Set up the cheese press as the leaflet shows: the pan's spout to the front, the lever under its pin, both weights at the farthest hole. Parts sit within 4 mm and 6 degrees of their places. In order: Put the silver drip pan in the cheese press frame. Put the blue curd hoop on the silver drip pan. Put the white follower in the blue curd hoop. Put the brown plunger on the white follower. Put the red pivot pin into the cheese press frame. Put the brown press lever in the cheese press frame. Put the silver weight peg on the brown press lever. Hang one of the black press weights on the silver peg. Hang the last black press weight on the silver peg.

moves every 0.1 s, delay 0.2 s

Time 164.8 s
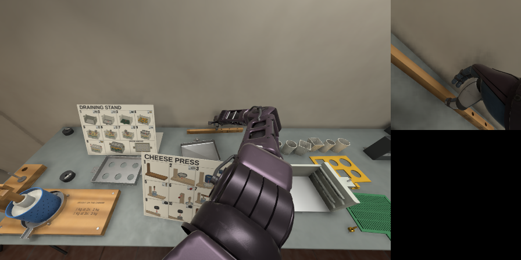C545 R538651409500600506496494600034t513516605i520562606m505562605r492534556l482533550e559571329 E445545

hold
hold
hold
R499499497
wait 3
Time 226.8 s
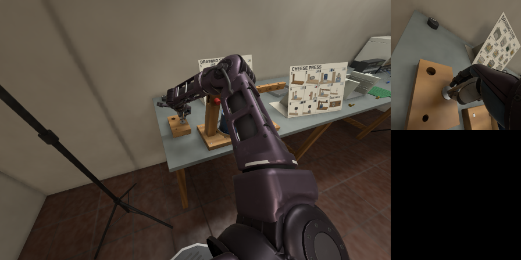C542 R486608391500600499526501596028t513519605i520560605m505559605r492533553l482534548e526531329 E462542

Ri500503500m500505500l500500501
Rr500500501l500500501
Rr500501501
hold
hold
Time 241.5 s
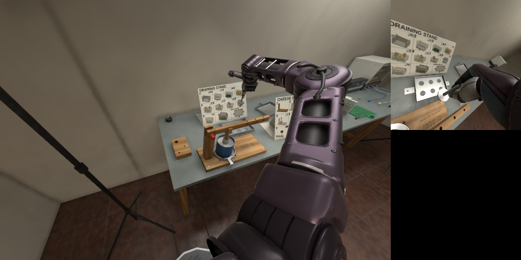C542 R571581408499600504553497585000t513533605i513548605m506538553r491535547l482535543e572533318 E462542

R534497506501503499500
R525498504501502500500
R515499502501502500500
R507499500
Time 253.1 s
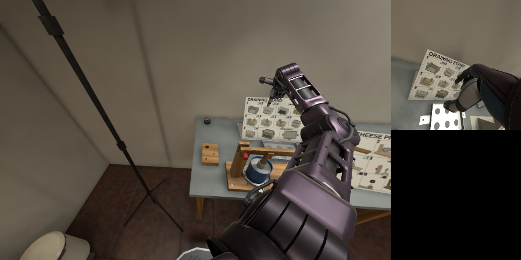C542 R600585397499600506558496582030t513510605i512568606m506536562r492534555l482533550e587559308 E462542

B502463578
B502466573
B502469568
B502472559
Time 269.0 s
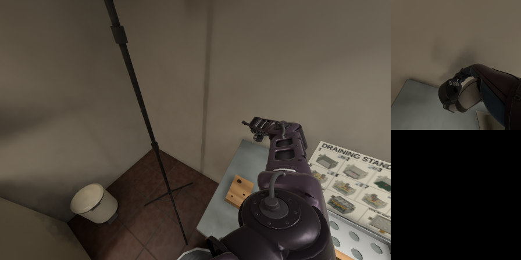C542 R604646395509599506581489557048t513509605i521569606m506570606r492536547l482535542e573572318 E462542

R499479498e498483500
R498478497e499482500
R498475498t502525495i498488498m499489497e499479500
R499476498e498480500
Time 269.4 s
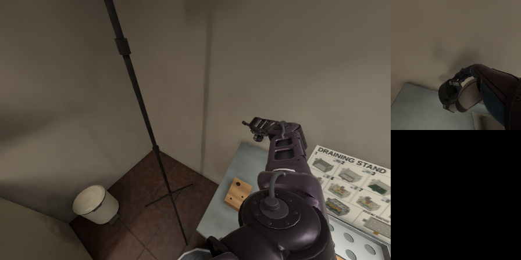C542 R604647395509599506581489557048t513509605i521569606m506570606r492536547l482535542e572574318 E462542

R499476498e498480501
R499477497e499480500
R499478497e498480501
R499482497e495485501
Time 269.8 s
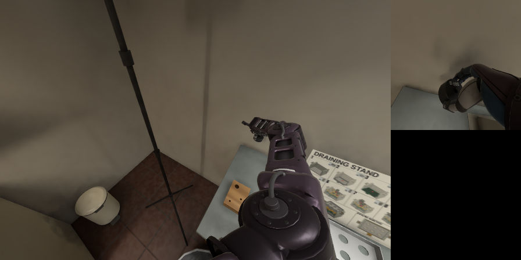C542 R604647395509599506581489557048t513509605i520569605m505570605r492536547l482535542e572573318 E462542

R498488498
hold
hold
hold
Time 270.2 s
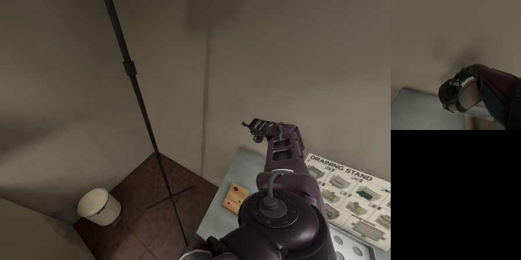C542 R604649395509599506581489557048t513509605i520569605m504570605r492536547l482535542e571574318 E462542

hold
hold
R499492496t501529493i499486498m501487497
R500488493t502534491i498484498m501485497
R501479490i498483497
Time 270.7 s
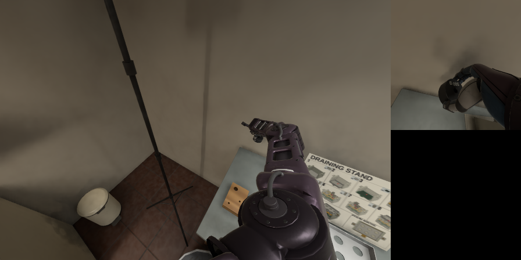C542 R604648394509599506581489557048t513509605i520569605m505570605r492536547l482535542e572574318 E462542

R502472486t502534490m500484496
R502464484
R502460481
R503461478500501500500
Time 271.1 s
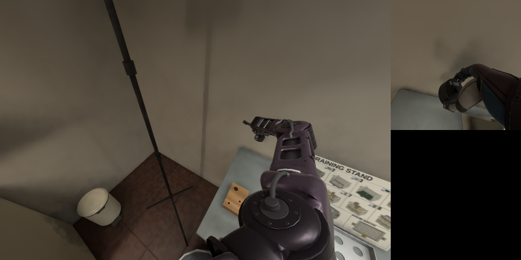C542 R605641391509599506581489557048t513510605i520569605m505570605r492536547l482535542e580565313 E462542

R504464475500502500500
R506469471500504501500
R508473468500505501500
R509477464500507500500
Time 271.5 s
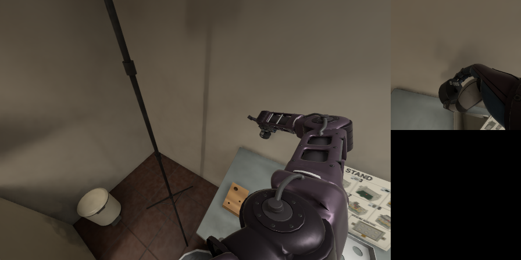C542 R606628384510599506582489556048t513510604i520569605m505570605r492536547l482535542e590556305 E462542

R509479462500508500500
R510480461499508500500
R510480461499508500500
R510481461499508500500e513484472
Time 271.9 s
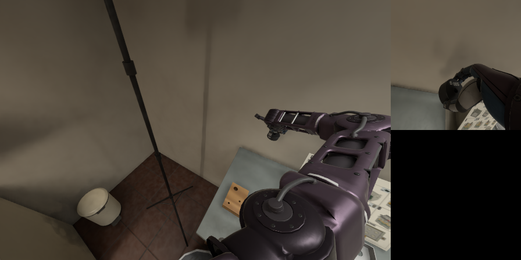C542 R611619369510599506587489547047t513510604i520569605m505570605r492536547l482535542e597548295 E462542

R510481462500508500500
R510482464500507501500
R508484469500507500500
R505488477499505500500
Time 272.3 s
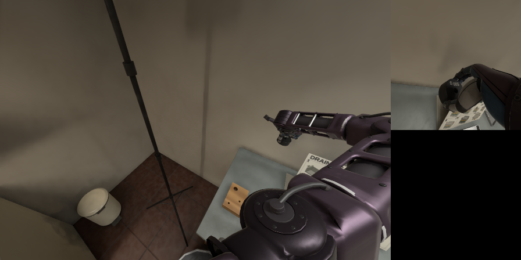C542 R615614355510599505592489538047t513510604i520569605m505570605r492536547l482535542e601542284 E462542

R502491485499503500500
hold
hold
hold
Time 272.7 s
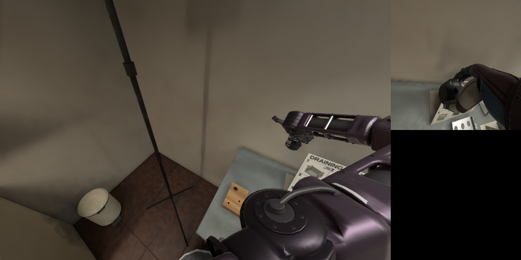C542 R617611349510599504593489534047t513510604i520569605m505570605r492536547l482535542e603539279 E462542

hold
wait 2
R497498500
hold
hold
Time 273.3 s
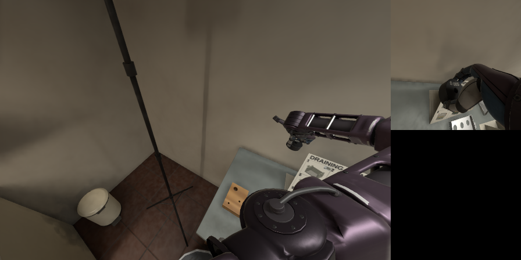C542 R617611348510599504593489534047t513510604i520569605m505570605r492536547l482535542e602539279 E462542

hold
hold
B500503493
B500507482
B500512467
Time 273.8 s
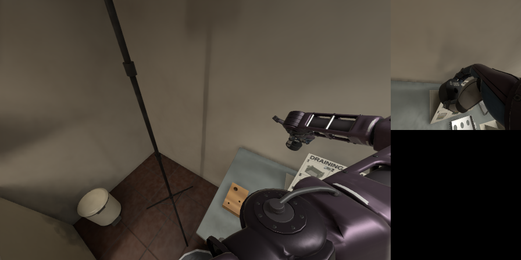C542 R617611349510599504593489534047t513510604i520569605m505570605r492536547l482535542e603539278 E462542

B500517455
B501522443
B501525433
B501527426
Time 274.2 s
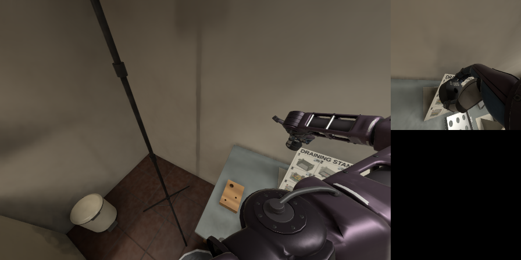C542 R616611348510599504593489534047t513510604i520569605m505570605r492536547l482535542e602539275 E462542

B501529421
B502530420
B502530420
B501529422
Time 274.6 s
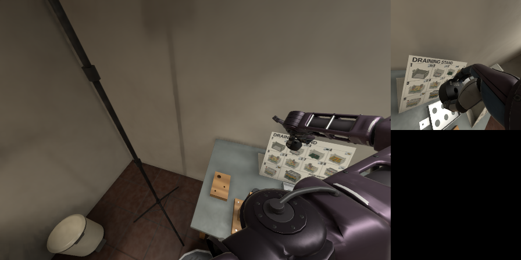C542 R616611348510599504593489534047t513510604i520569605m505570605r492536547l482535542e603539276 E462542

B501527427
B501524435
B501521446
B500516458
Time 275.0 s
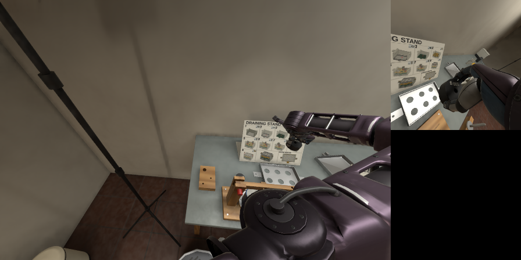C542 R617611349510599504593489534047t513510604i520569605m505570605r492536547l482535542e602539280 E462542

B500511471
B500506484
hold
hold
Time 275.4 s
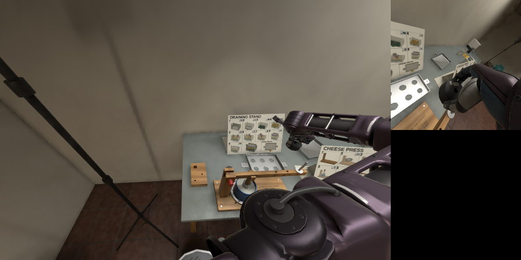C542 R617611349510599504593489534047t513510604i520569605m505570605r492536547l482535542e603539280 E462542

hold
hold
hold
R499497496
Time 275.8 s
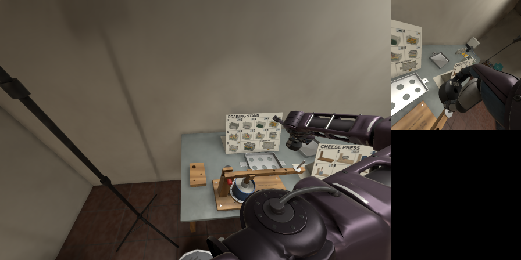C542 R617611349510599504593490534047t513510604i520569605m505570605r492536547l482535542e602539279 E462542

R501498495
R504499490
R506499486
R509499480499500500500
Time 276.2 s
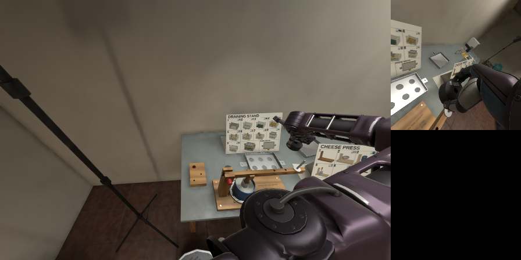C542 R618611347510599504593489534047t513510604i520569605m505570605r492536547l482535542e603538278 E462542

R510499477
R510499477
R509501480
R508503484499500499500
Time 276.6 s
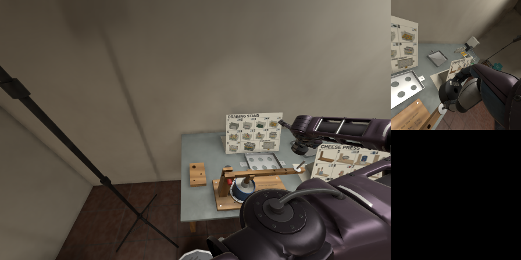C542 R622612339510599503593490534047t513510604i520569605m505570605r492536547l482535542e603535272 E462542

R507506488e502502494
R503507492
R501506495
R500505496
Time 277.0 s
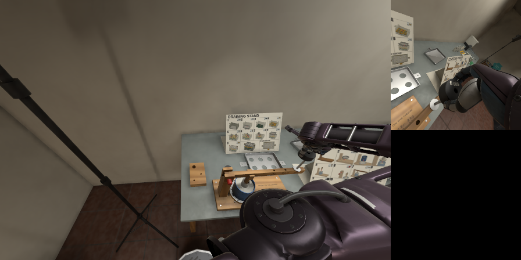C542 R625614335510599502593489534047t513510604i520569605m505570605r492536547l482535542e604535269 E462542

hold
R498500499
hold
hold
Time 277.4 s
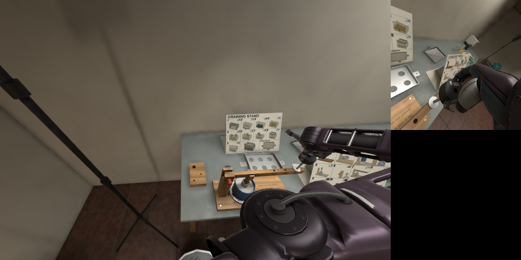C542 R626616334511599502593489534047t513510604i520569605m505570605r492536547l482535542e604536269 E462542

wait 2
R498498499
R498500500
R499501500
R499502500
R499501500
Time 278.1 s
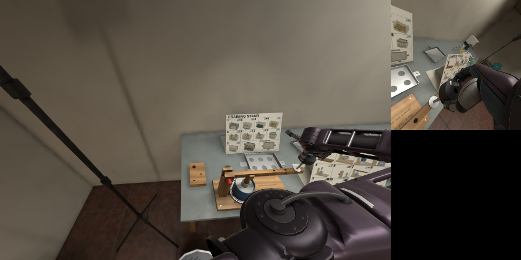C542 R626617334511599502593489534047t513510604i520569605m505570605r492536547l482535542e604536270 E462542

R498501499
R498501499
R498502499
R498502500
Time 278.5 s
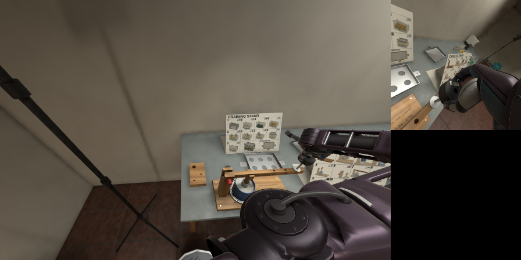C542 R626619334510599502593489534047t513510604i520569605m505570605r492536547l482535542e604537270 E462542

R498503500
R498503500
R498503499
R498504499
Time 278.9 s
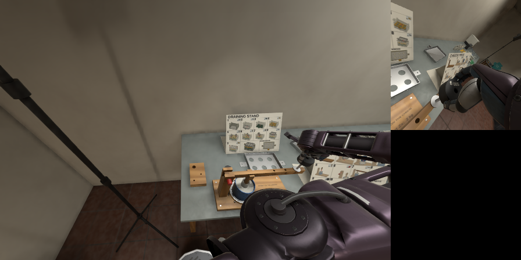C542 R626621334511599502593489534047t513510604i520569605m505570605r492536547l482535542e604537271 E462542

R498504500
R498504500
R498504500
R498505499
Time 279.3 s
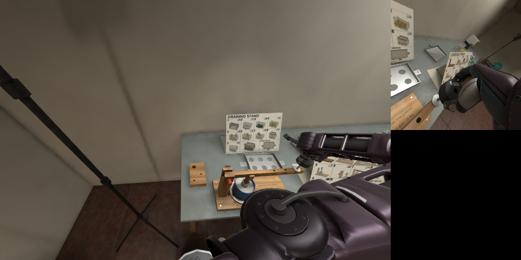C542 R626623334510599502593489534047t513510604i520569605m505570605r492536547l482535542e604538272 E462542

R498504499
R498504499
R498505499
R498505500
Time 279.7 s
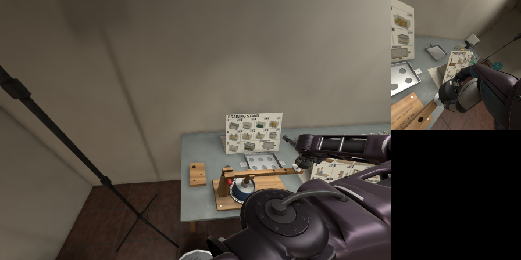C542 R626625334510599502593489534047t513510604i520569605m505570605r492536547l482535542e604539273 E462542

R498505500
R498504500e500507502
R498504499
R498504499
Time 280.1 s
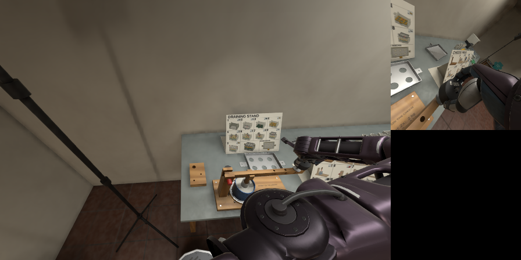C542 R626628334511599502593489534047t513510604i520569605m505570605r492536547l482535542e604541274 E462542

R499504499
R498505500
R498505500
R498505500
